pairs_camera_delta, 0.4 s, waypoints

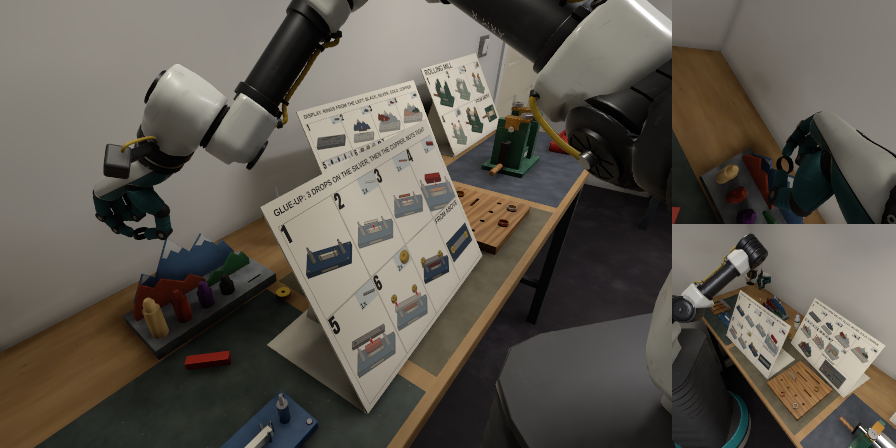R -284 20 533, -3 83 56, -98 -14 15, 11, tips 17 26 106, 18 60 108, 6 44 68, -10 41 61, -21 40 55. Base. Camera 1345, -4 -85 -52

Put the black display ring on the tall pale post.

position x=-7 y=+72 z=+10 rotation rx=-1.9 ry=-1.2 rz=-6.3 grip=-3 thumb thumb_x=+0 thumb_y=+2 thumb_z=-1 index index_x=+1 index_y=-4 index_z=-2 middle middle_x=+0 middle_y=+0 middle_z=-1 ring ring_x=+0 ring_y=+1 ring_z=-1 little little_x=+0 little_y=+0 little_z=-1 | base forward=+0 left=+0 turn_left=+0.0
